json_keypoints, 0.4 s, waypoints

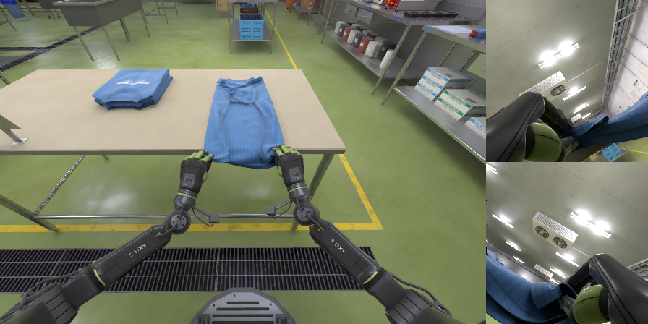R 561 -115 806, 92 25 -30, 29 8 95, 0, tips 16 47 121, 18 61 126, 4 59 126, -12 49 120, -28 53 109. L 537 114 808, 92 -25 -30, -29 8 -95, 1, tips 16 -40 124, 22 -56 127, 3 -55 127, -13 -47 122, -27 -49 109. Base. Head 0 47. Camera 100 0 1262, 68 0 -73, 0 -100 0
{"right": {"points": [450.6, -144.4, 842.7, 558.1, -115.7, 796.7, 563.9, -114.1, 815.8], "thumb": [15.9, 46.6, 121.0], "index": [17.7, 61.1, 126.3], "middle": [3.9, 58.8, 125.9], "ring": [-11.6, 49.3, 120.2], "little": [-27.7, 53.0, 109.2]}, "left": {"points": [426.9, 143.6, 844.0, 534.4, 114.5, 798.1, 540.4, 112.9, 817.9], "thumb": [16.2, -39.6, 124.3], "index": [21.6, -55.9, 127.1], "middle": [3.3, -54.9, 126.6], "ring": [-12.6, -47.2, 122.0], "little": [-27.2, -48.8, 109.2]}, "base": [0.0, 0.0, 0.000], "head": [-0.001, 0.821]}

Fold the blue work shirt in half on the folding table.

{"right": {"points": [450.8, -144.8, 843.1, 558.3, -116.1, 797.2, 564.2, -114.4, 816.3], "thumb": [18.8, 67.0, 110.7], "index": [19.5, 39.1, 117.6], "middle": [4.5, 48.9, 121.4], "ring": [-11.5, 48.9, 120.0]}, "left": {"points": [427.4, 143.4, 848.1, 535.1, 114.5, 802.6, 540.9, 113.0, 821.6], "thumb": [17.1, -57.6, 116.3], "index": [20.6, -42.9, 121.1], "middle": [4.3, -48.9, 122.6], "ring": [-12.6, -52.2, 122.0], "little": [-28.2, -53.8, 109.2]}, "base": [0.1, 0.0, 0.000]}
